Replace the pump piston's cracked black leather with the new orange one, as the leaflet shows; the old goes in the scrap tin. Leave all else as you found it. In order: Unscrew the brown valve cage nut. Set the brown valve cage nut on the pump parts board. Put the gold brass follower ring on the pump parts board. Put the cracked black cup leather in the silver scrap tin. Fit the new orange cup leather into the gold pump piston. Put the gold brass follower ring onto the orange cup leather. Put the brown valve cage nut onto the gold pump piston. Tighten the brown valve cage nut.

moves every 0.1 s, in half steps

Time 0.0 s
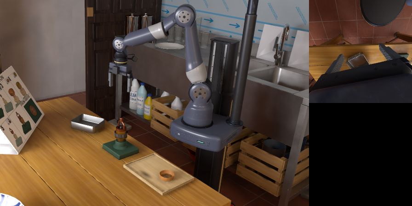C522 R466652681500600500582500442110e539555668

R500500500500500500494
R503494486500510500500
R505486462500526500490
R508478435500534500500
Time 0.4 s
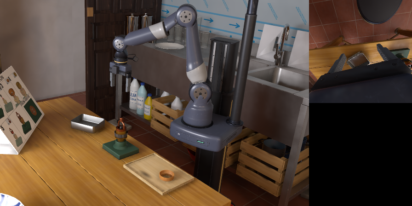C522 R466650676500600500574500433098e541554667

R510474411500538500494
R513472402500538500500
R513474397498538499494
R512478394498538499500
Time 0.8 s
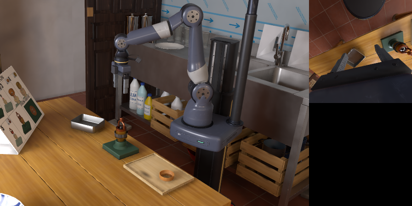C522 R469645655500600500552500415086e545553662

R512482394498538499494
R513488393500538500500
R513492393500538500496
R513496393498538499500
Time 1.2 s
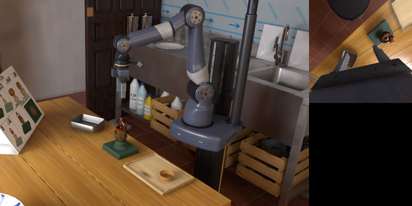C522 R471642632500600501526501403076e546553657

R513500393497538501500
R511504401497538501500
R510506411498538499500
R508506426498538499500
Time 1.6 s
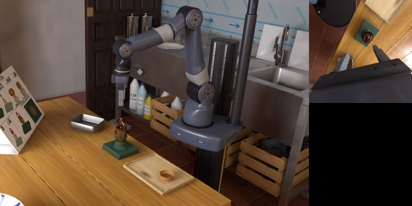C522 R474643611500600501497501400076e543555651

R507506445500536500500
R505504467500528500500
hold
hold
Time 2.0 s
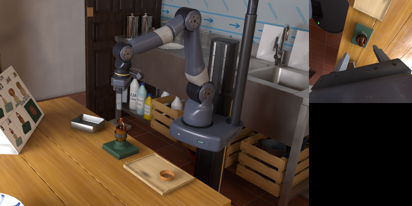C522 R474644605500600501481501402076e541556647

R499500502497500501500
hold
R500504500500502500495
R501520494500512500500
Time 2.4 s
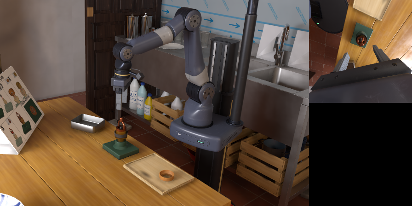C522 R474645605500600500480500402071e541556647

R498540490500520500491
R499554493500524500500
R499560497500524500496
R502564501500524500500
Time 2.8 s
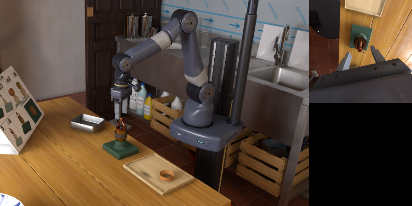C522 R474657603500600500463500407062e537558644

R501562503500524500500
R501556503500524500500
R501548503500524500500
R500536500499514502500
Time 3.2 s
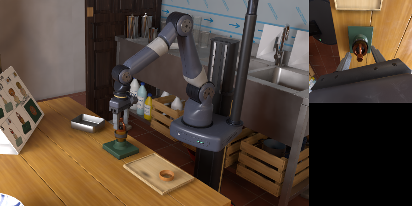C522 R474669603500600500447501415062e532560641

R502526501499506502500
R502512501
hold
hold
R499500502500500500474
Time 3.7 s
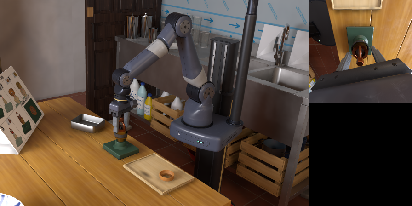C522 R474671603499600500446500416062e530561640

hold
hold
R502498501
hold
